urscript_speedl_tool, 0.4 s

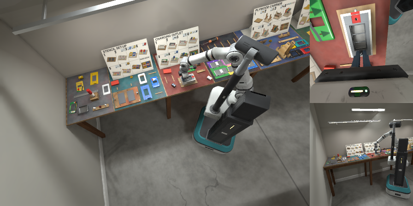R 149 1177 803, 0 100 1, 21 1 -98, 8. Base. Camera 1226, -8 90 43, 100 9 0

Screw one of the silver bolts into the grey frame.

speedl(in_tool([0.000, 0.000, 0.000, 0.00, 0.00, 0.82]), a=5)
rq_move(202)
set_base([0.000, 0.000, 0.000])
